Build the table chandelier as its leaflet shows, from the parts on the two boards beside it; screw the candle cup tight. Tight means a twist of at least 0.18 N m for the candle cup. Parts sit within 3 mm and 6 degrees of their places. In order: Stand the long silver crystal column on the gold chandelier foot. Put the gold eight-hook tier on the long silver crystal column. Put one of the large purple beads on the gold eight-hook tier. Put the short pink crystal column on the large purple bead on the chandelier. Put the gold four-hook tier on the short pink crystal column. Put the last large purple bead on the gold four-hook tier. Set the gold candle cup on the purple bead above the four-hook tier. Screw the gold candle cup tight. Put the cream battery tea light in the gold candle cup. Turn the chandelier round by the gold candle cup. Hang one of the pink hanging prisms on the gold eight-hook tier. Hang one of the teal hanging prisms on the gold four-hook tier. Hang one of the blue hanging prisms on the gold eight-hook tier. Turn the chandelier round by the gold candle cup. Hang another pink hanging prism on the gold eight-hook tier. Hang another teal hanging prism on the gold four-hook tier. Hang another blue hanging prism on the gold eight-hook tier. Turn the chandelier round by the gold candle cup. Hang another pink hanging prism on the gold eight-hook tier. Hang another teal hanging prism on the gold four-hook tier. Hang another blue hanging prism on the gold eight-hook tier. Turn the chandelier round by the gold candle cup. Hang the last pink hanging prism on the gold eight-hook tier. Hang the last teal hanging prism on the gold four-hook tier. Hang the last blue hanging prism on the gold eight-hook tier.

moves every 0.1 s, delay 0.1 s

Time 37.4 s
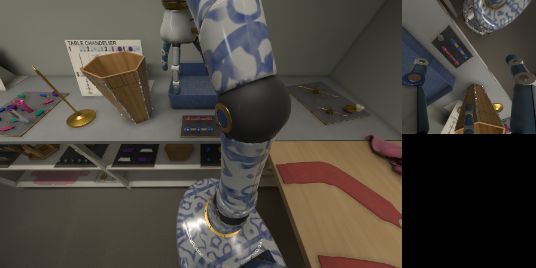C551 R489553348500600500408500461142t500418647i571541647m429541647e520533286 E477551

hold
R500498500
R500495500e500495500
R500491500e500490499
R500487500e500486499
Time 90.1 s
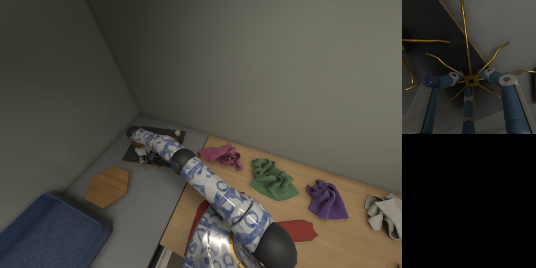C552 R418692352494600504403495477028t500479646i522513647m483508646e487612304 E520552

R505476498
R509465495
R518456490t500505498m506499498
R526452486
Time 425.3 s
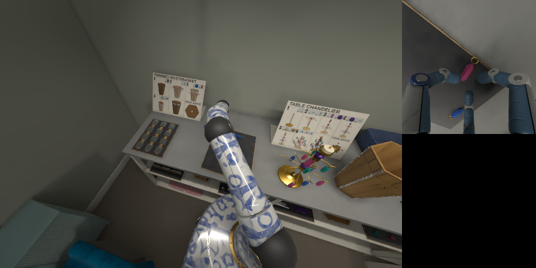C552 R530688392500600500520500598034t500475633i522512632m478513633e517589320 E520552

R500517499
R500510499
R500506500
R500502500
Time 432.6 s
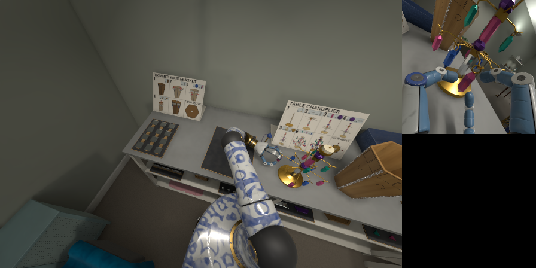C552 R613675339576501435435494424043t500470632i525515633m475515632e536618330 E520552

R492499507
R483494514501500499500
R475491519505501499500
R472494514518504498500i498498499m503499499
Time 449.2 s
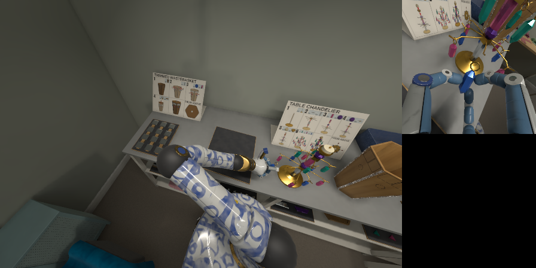C552 R598670323590543510508505400024t500479633i516509632m483510632e483590294 E520552

R523502496498499493500
R511501499499500496500
R504500500
hold
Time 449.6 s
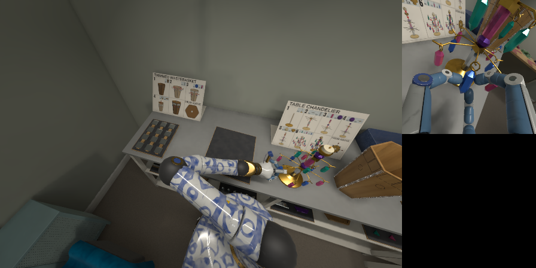C552 R606671321594534510510501400024t500479633i516509632m483509632e479610295 E520552

hold
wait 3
Re503494503
Re506488506
Re508483508
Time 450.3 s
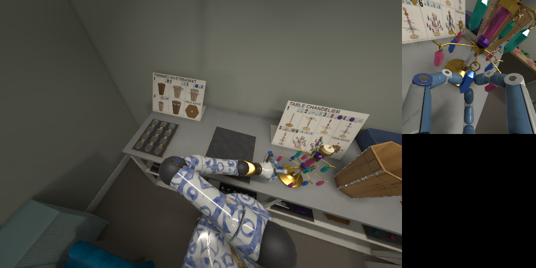C552 R606670321594534510510501400024t500479633i516509632m483509632e480609295 E520552

Re513479511
R501500499e517473514
Re520475514
R502502500501499498500e507495507
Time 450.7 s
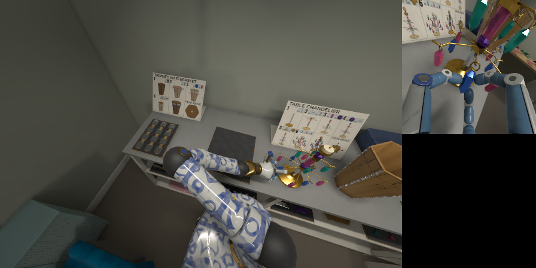C552 R606670321594534510510501401024t500479633i516509632m483509632e485600300 E520552

R505503500504498496500e494523499
R508505500507496493500
R512506500508495490500
R513506500506496487500
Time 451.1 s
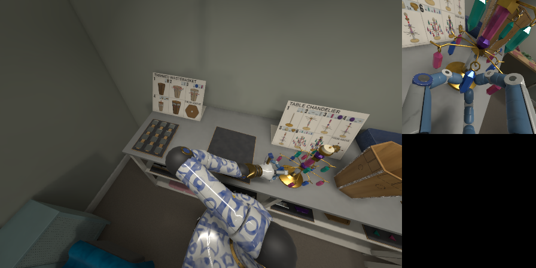C552 R609672321595527515513506401024t500479633i516509632m483509632e484608300 E520552

R513506500504498487500
R513507500502499487500
R511506500501499488500
R509506500501500490500
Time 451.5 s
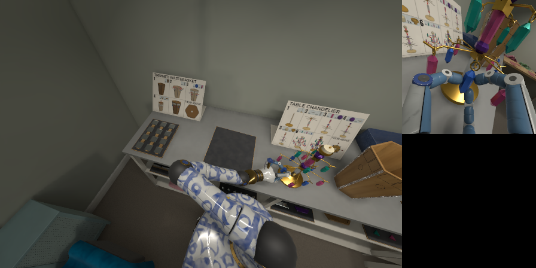C552 R614674322598508520519510402024t500479633i516509632m483509632e484627300 E520552

R507506500500500493500
R504505500
R501503500
hold
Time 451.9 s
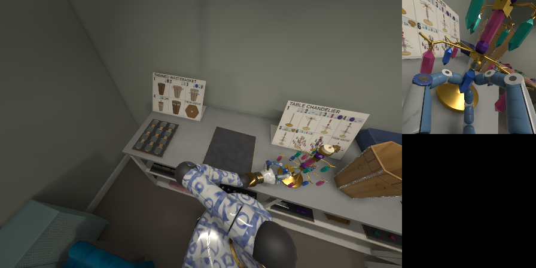C552 R617676322598497520520508402024t500479633i517509632m483509632e488635302 E520552

Rt500503498m501499500
hold
hold
hold
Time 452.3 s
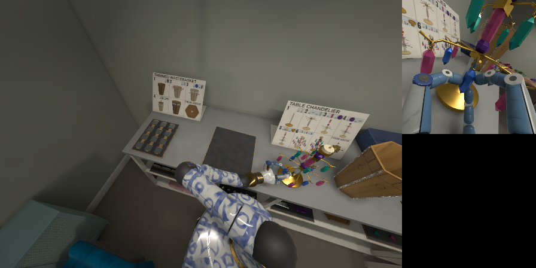C552 R617676322598497520520508402023t500479632i517509632m483509632e488635302 E520552

R501500500500498499500
R501500499499495498500
R500500499499494498500e493521483
R500500499499495499500
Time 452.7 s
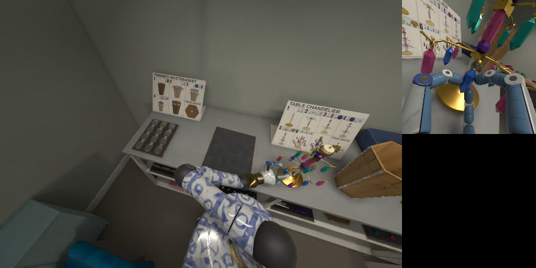C552 R618676322597496524524507403023t500480632i517509632m483509632e487638300 E520552

hold
hold
hold
hold
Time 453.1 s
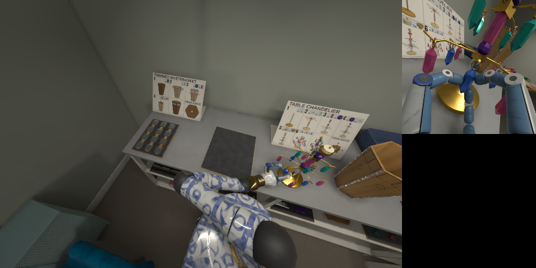C552 R618677322596495528528506404023t500480632i517509632m484509632e486643296 E520552

hold
Rt500501500m500499500
Rt500501500i499500500m501500500
Rt500499500i501501500m499501500
Rt500498500i502501500m498501500
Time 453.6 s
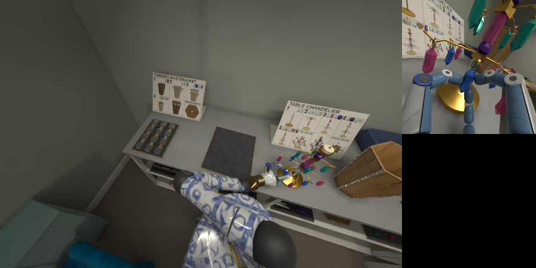C552 R618677322596495528528506404023t500479632i517510632m484510632e486643296 E520552

Rt500497500i503501500m497501500
Rt500497500i503501500m497501500
Rt500492500i507504500m492504500
Rt500494500
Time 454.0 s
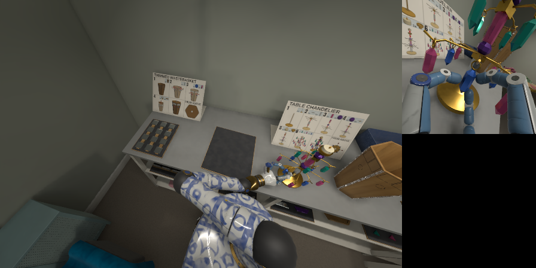C552 R618677322596495528528506404030t500476632i520511632m481511632e486643296 E520552

Ri505504500
hold
Rt500499500
R495500498
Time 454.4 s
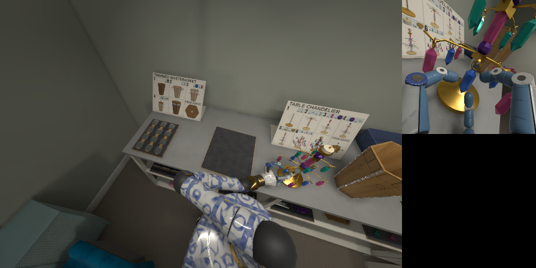C552 R618677322596495528528506404043t500470632i525515632m474514632e486643296 E520552

R489500496
R479498494m500501500
R470496492t500498501i502501501m498502501
R464492490t500497502i504502502m497502502e487458497
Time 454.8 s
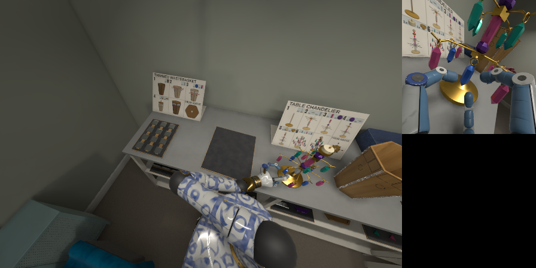C552 R611676320596495528528506404044t500470632i526515632m474515632e483638294 E520552

R464489490t500497502e496448507
R477492494e506456516
Rm499501501e514476520
R498498500t500498502i502501503m497502503e513485517
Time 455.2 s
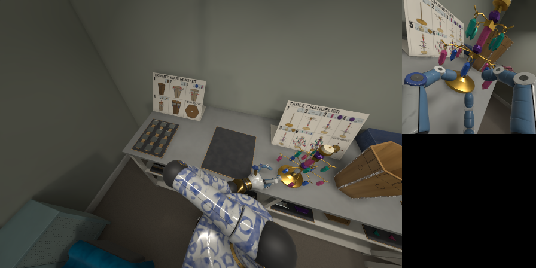C552 R599673316596496528528506404051t500467634i529517634m472516634e480619296 E520552

R488493497t500494507i507504510m492504510e505480505
R479488495t500496505i502501503m498501503e500471498
R484490496t500495506i505502506m495503506e499478497
R494496499t500493506i507504505m493504505e499492498
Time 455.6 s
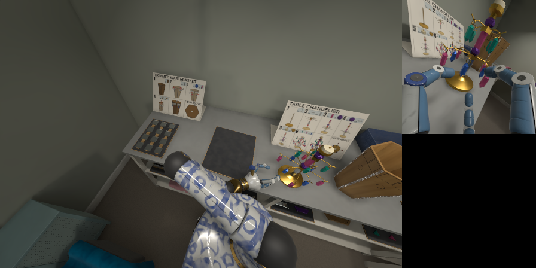C552 R593669315596496528528506404061t500462640i533519640m467519640e483609300 E520552

R499499500t500491505i509505506m491505506
hold
Rt500497501
Rt500498501
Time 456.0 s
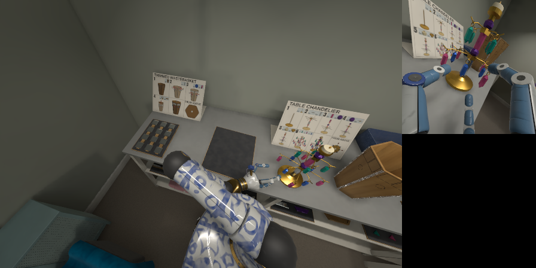C552 R592669315596495528528506404080t500453646i542524646m458524646e483607299 E520552

hold
hold
hold
hold
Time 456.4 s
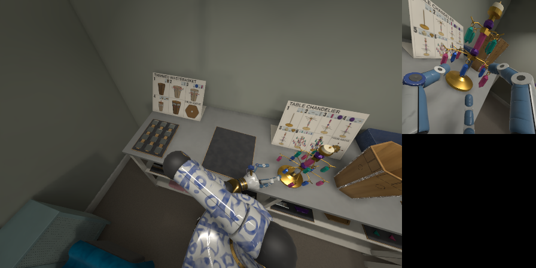C552 R592669315596495528528506404081t500452647i542524646m458524646e483607299 E520552

hold
hold
hold
hold
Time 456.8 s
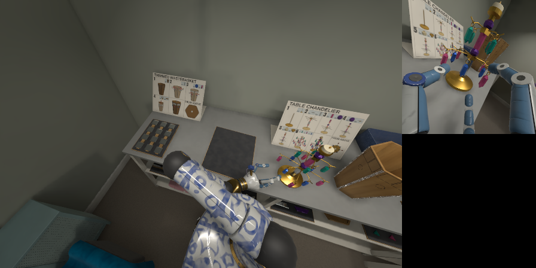C552 R592669315596495528528506404081t500452647i542524646m458524646e483607299 E520552

done
